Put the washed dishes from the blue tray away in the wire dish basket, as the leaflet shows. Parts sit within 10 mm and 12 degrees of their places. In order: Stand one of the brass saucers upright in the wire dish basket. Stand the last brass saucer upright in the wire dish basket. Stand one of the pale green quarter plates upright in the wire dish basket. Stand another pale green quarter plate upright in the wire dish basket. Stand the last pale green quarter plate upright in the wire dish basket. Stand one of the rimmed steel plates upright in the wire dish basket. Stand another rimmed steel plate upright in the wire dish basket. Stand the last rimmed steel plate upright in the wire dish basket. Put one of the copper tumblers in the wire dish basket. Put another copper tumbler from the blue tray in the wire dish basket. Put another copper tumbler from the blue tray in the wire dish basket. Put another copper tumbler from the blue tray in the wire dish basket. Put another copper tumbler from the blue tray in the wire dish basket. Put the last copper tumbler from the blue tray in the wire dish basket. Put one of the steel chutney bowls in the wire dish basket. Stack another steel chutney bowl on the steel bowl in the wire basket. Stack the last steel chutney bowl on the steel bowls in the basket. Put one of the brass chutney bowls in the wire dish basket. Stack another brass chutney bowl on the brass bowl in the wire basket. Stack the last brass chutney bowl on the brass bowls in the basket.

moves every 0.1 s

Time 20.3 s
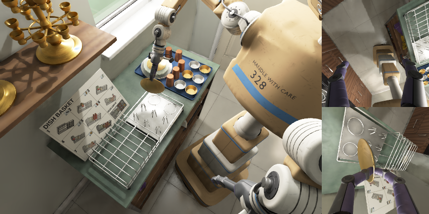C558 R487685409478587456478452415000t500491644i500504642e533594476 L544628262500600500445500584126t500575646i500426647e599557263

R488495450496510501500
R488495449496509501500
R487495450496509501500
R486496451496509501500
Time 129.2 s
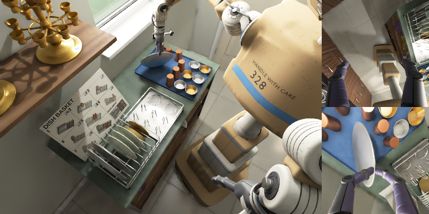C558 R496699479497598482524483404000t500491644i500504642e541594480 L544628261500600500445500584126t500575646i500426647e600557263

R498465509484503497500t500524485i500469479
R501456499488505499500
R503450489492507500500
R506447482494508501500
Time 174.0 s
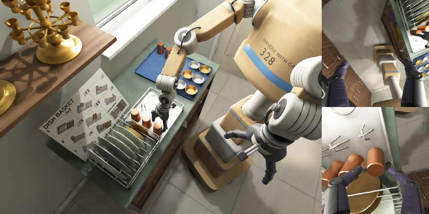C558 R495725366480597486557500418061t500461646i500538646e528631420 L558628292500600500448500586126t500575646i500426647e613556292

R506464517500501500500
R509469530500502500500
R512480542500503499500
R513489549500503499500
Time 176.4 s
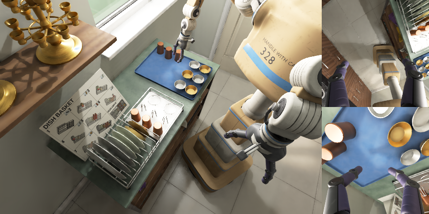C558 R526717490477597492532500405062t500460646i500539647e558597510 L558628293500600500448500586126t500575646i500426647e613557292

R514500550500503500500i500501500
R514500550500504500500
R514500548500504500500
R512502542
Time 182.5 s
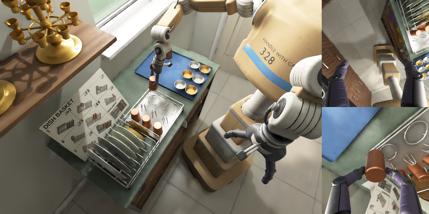C558 R486712431478597494525500403041t500471645i500529646e529620479 L558628293500600500448500586126t500575646i500426647e613556292

R478492454
R477492453500500501500
R478493455
R481495459
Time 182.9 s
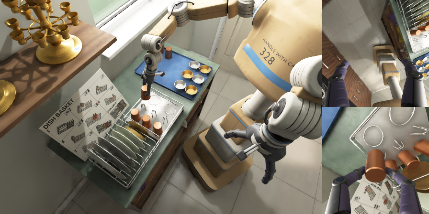C558 R476710411477597494525500403041t500471645i500529646e522623459 L558628293500600500448500586126t500575646i500426647e613556292

R486499468
R492505482
R498508493
R501505499
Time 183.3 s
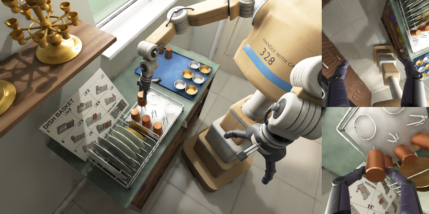C558 R472713404477597494525500403041t500471645i500529646e521624447 L558628293500600500448500586126t500575646i500426647e613556292

R502501500
hold
hold
hold
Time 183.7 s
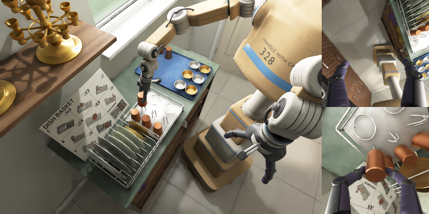C558 R472713404477597494525500403041t500471645i500529646e521625447 L558628293500600500448500586126t500575646i500426647e613556292

hold
R503498500
hold
R503497500
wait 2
R502507500
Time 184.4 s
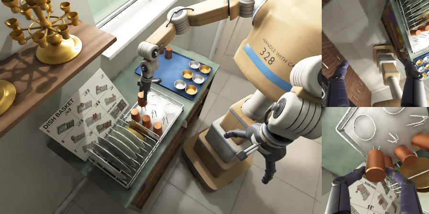C558 R472713404477597494525500403041t500471645i500529646e521625447 L558628293500600500448500586126t500575646i500426647e613556292

R502518500
R503524500
R503527499
R502525499
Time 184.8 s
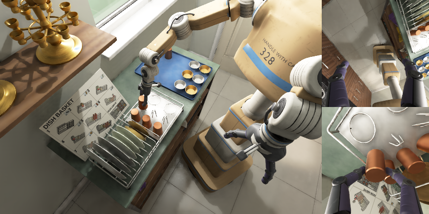C558 R472723404477597494525500403041t500471645i500529646e523630443 L558628293500600500448500586126t500575646i500426647e613556292

R503521499
R503512500
R503506500t500519495i500472491
Rt500506499i500490498
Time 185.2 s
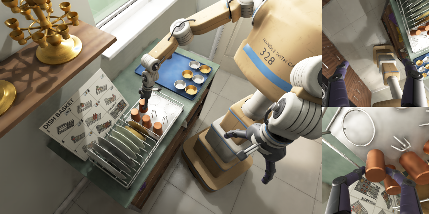C558 R472731404477597494525500403041t500471645i500529646e525634439 L558628293500600500448500586126t500575646i500426647e613556292

R503499500t500499500i500501500
Rt500497500i500503500
Rt500496500i500505500
Rt500492500i500508500
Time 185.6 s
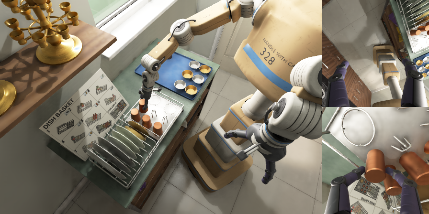C558 R472731404477597494525500403047t500468646i500532646e525634438 L558628293500600500448500586126t500575646i500426647e613556292

hold
hold
hold
hold
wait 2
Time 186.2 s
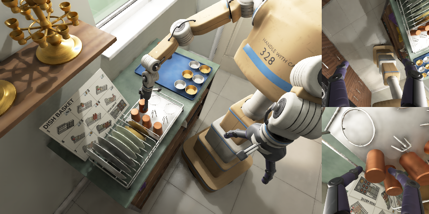C558 R472731404477597494525500403061t500461646i500538646e525634438 L558628293500600500448500586126t500575646i500426647e613556292

R503487501
R503475501
R505463506
R509458513
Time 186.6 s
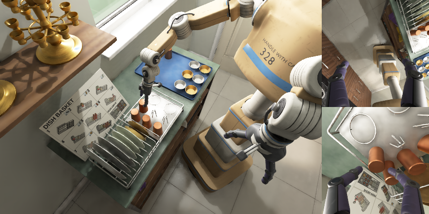C558 R473720406476597494525500403061t500461646i500538646e523630446 L558628293500600500448500586126t500575646i500426647e613556292

R514460525500501500500e495478539
R520471537500502499500
R524483546500502499500
R526495549500502499500
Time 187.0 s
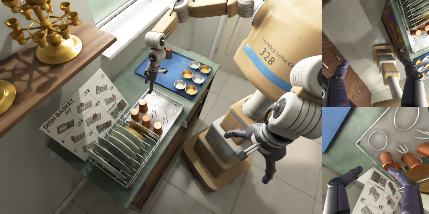C558 R481710422476597495523500403061t500461646i500538646e523622466 L558628293500600500448500586126t500575646i500426647e613556292

R527501550500503499500
R527502550
R526502550500502499500
R525502549500502499500
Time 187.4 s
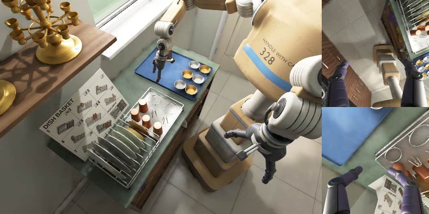C558 R492711444476597496519500402061t500461646i500538646e533618486 L558628293500600500448500586126t500575646i500426647e613557292

R525503549500502500500
R523503549499502500500t500499500
R522502551499502500500
R520502552500502500500
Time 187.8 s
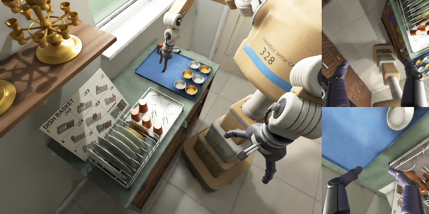C558 R501713466476597496516500401062t500460646i500538646e544610500 L558628293500600500448500586126t500575646i500426647e613557292

R518502553500502500500
R516501552500502500500
R514501553500502500500
R513502553500502500500
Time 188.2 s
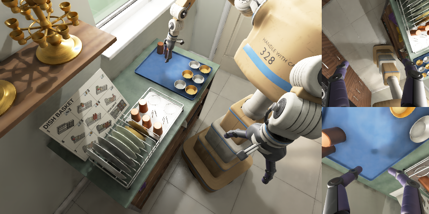C558 R507715489476597497513500401062t500460646i500538646e552601506 L558628293500600500448500586126t500575646i500426647e613557292

R512502554500502500500
R512502555500502501500
R512502554500502501500
R512502552500502500500
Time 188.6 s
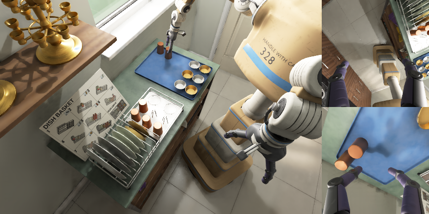C558 R512717513476597497510500401062t500460646i500538646e555598508 L558628293500600500448500586126t500575646i500426647e613557292

R511503545500502500500
R509506536
R506509522500501501500
R503511508
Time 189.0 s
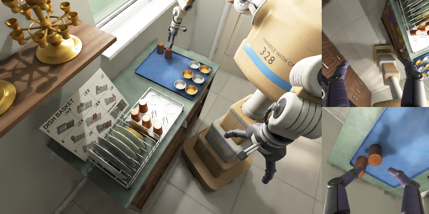C558 R515720526476597497508499400062t500460646i500538646e554602507 L558628293500600500448500586126t500575646i500426647e613557292

R502507501501501500500
hold
hold
hold
hold
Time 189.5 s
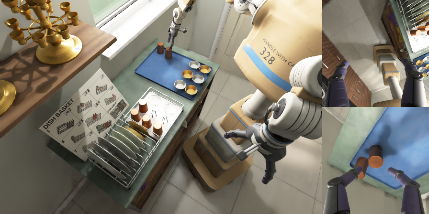C558 R515722526476597498508500400062t500460646i500538646e553604507 L558628293500600500448500586126t500575646i500426647e613557292

hold
R501499500
hold
R501498499
hold
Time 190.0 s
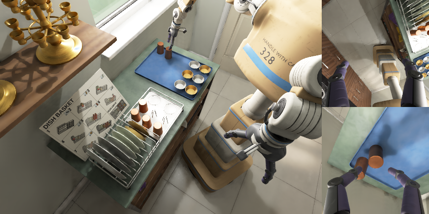C558 R515722526476597498508500400062t500460646i500538646e553604507 L558628293500600500448500586126t500575646i500426647e613557292

hold
hold
R501508500
R501518500
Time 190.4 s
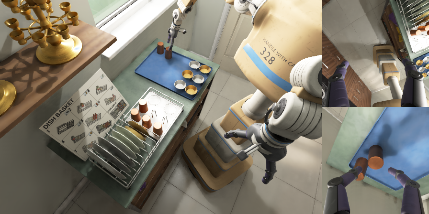C558 R514725526476597498508500400062t500460646i500538646e552606507 L558628293500600500448500586126t500575646i500426647e613557292

R501523500500500501500
R501523499
R501517499
R501510499
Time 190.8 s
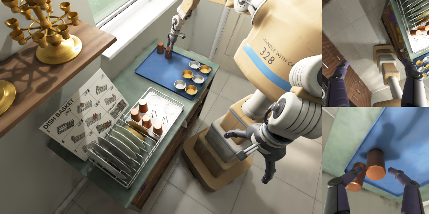C558 R514734526476597498508500400062t500460646i500538646e550616503 L558628293500600500448500586126t500575646i500426647e613557292

R501504499
hold
hold
Rt500506500i500494500
Rt500512500i500488500
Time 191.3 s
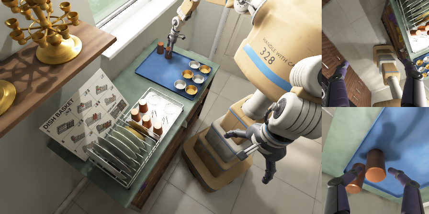C558 R514735526476597498508500400060t500461646i500538646e550618503 L558628293500600500448500586126t500575646i500426647e613557292

Rt500512500
Rt500507499i500489499
Rt500516495i500474492
Rt500527489i500460482
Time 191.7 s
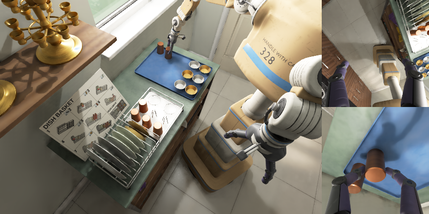C558 R514735526476597498508500400043t500470646i500529646e550618503 L558628293500600500448500586126t500575646i500426647e613557292

Rt500529488i500458480
Rt500530488i500458480
Rt500528489i500459481
Rt500527490i500460482
Ri500460483
R502497500t500526491i500461483
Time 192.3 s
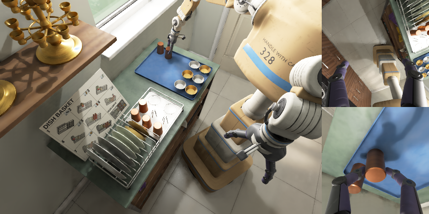C558 R514735526476597498508500400041t500471645i500529646e550618503 L558628293500600500448500586126t500575646i500426647e613557292

R501488499
R501477497
R499470486
R497467473
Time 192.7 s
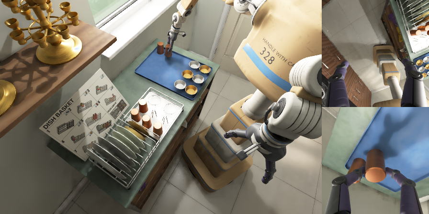C558 R513726522475597498507500400041t500471645i500529646e551609506 L558628293500600500448500586126t500575646i500426647e613557292

R494475459i500462484
R492485449
R491491445
R491493446
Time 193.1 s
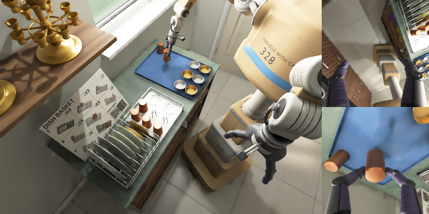C558 R509720501475597498508500400041t500471645i500529646e553601507 L558628293500600500448500586126t500575646i500426647e613557292

R491493447
R491493444
R491493445
R492493446
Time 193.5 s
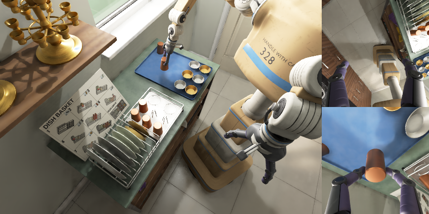C558 R505717477475597498508500400041t500471645i500529646e549605504 L558628293500600500448500586126t500575646i500426647e613557292

R492493446
R491493445e476518478
R491493446
R490492446
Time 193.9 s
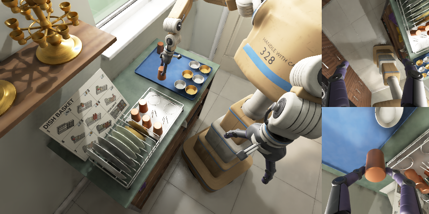C558 R500715454475597498508500400041t500471645i500529646e540613496 L558628293500600500448500586126t500575646i500426647e613557292

R493493447
R492493445
R491493445
R491492445
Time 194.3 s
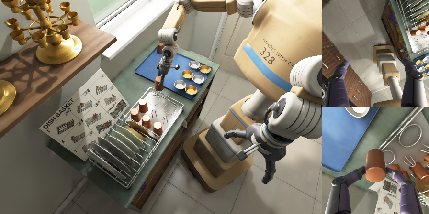C558 R496713430476597498508500400041t500471645i500529646e530620481 L558628293500600500448500586126t500575646i500426647e613556292

R492492445
R492493447
R492493447
R492493447
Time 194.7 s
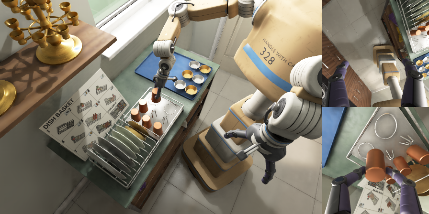C558 R492711407476597498508500400041t500471645i500529646e522624459 L558628293500600500448500586126t500575646i500426647e613556292

R493495454e493499451
R495499462
R498505478
R500508491
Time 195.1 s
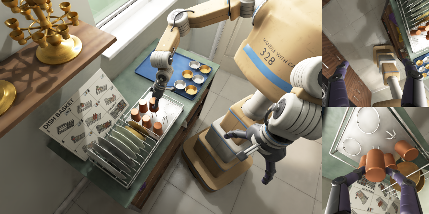C558 R489712393476597498508500400041t500471645i500529646e521624443 L558628292500600500448500586126t500575646i500426647e613556292

R501506498
hold
hold
hold
hold
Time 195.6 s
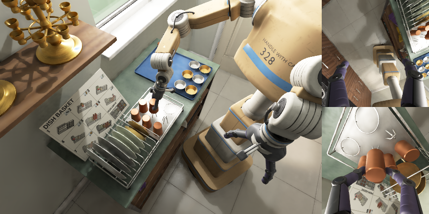C558 R489713393476597498508500400041t500471645i500529646e521625442 L558628293500600500448500586126t500575646i500426647e613556292

hold
R503498501
hold
hold
hold
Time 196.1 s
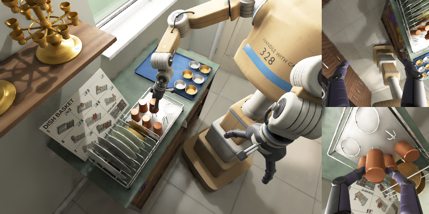C558 R489713393476597498508500400041t500471645i500529646e521626443 L558628293500600500448500586126t500575646i500426647e613556292

R502507500
R502517499
R502523499
R502525499t500525492
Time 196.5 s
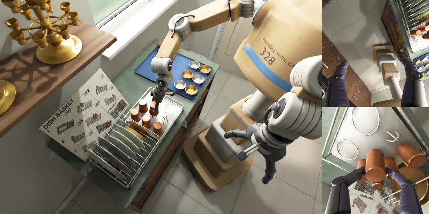C558 R489722393476597498508500400041t500471645i500529646e522629441 L558628293500600500448500586126t500575646i500426647e613556292

R502525500
R502519500
R502512500
R502506500t500519494i500471489
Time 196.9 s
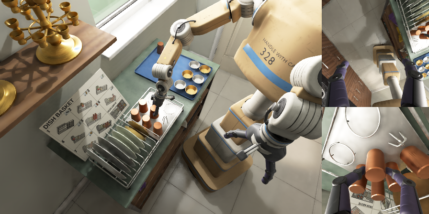C558 R489730393476597498508500400041t500471645i500529646e525634438 L558628293500600500448500586126t500575646i500426647e613556292

R501502500t500506499i500490498
Rt500499500i500501500
Rt500497500i500503500
R502499500t500496500i500505500
Rt500492500i500509500
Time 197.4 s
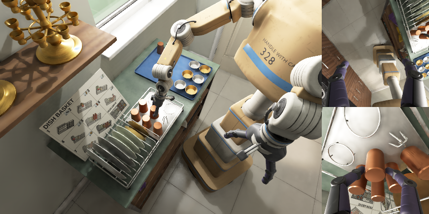C558 R489731393476597498508500400048t500467646i500532646e525634438 L558628293500600500448500586126t500575646i500426647e613556292

Ri500507500
hold
Rt500499500
hold
hold
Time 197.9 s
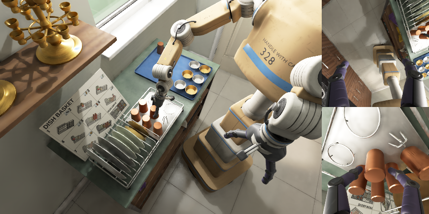C558 R489731393476597498508500400061t500461646i500538646e525634438 L558628293500600500448500586126t500575646i500426647e613556292

R501488501
R502477502
R502468507
R503464516501502501500
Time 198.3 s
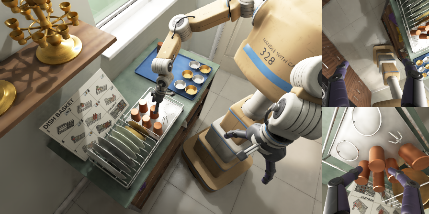C558 R489721395475597498507500400061t500461646i500538646e523631442 L558628293500600500448500586126t500575646i500426647e613556292

R504469530501504501500
R505479543500504501500e498486539
R505491550500505502500
R505498552501505502500
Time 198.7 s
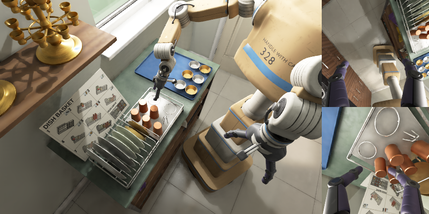C558 R491714414472596500501500400061t500461646i500538646e523625459 L558628293500600500448500586126t500575646i500426647e613556292

R505500553501506502500
R505500551501506502500
R506500551501505502500
R506500551500505502500
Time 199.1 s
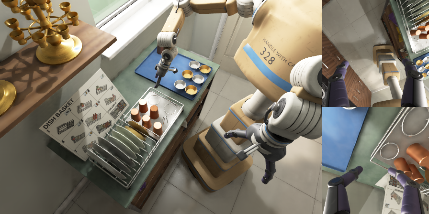C558 R492715436469595503493501400061t500461646i500538646e528622477 L558628293500600500448500586126t500575646i500426647e613556292

R505499552500505502500
R505499552501505502500
R505500551501505502500
R505500552500506502500t500499500
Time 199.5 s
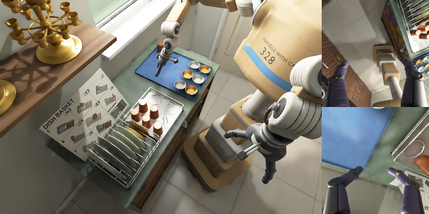C558 R494715459467594507484502401061t500461646i500538646e537616492 L558628293500600500448500586126t500575646i500426647e613556292

R505500552500506503500
R506500551500505503500
R506499551500505502500
R505499552501505502500
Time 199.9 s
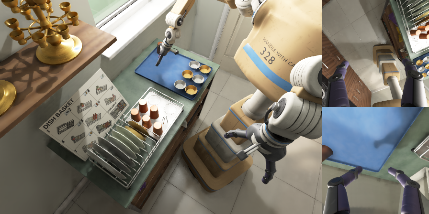C558 R495716482464593510476501403061t500460646i500538646e546609502 L558628293500600500448500586126t500575646i500426647e613556292

R505500552501505503500
R505500552500505503500
R506499551500505503500
R506499552501506503500
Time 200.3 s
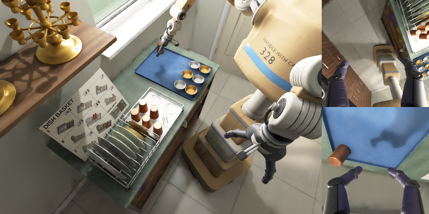C558 R497716504462591513469501405062t500460646i500539646e551604506 L558628293500600500448500586126t500575646i500426647e613557292

R505499551501506503500
R505500552500505502500
R506500552500505502500
R506500550501505503500
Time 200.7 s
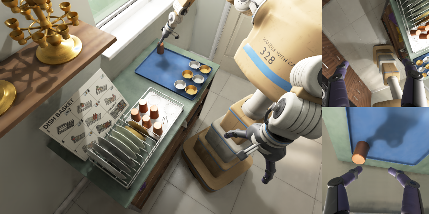C558 R499717527460590517461500408062t500460646i500538646e552603507 L558628293500600500448500586126t500575646i500426647e613557292

R505502542501505503500
R504505533501504502500
R503508520
R502509507
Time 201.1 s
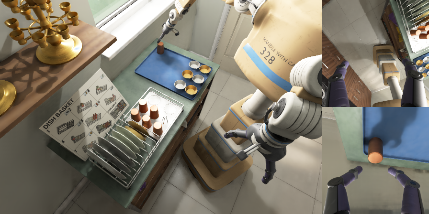C558 R499721539459589519457500410062t500460646i500539646e551609505 L558628293500600500448500586126t500575646i500426647e613557292

R502506501
hold
hold
hold
hold
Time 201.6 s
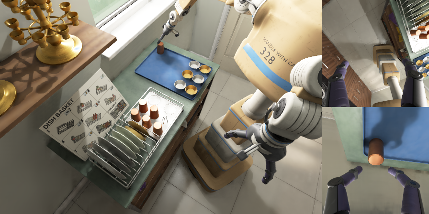C558 R500722540459589519457500410062t500460646i500539646e551611505 L558628293500600500448500586126t500575646i500426647e613557292

R501508499
R501518499
R501523500
R500522500
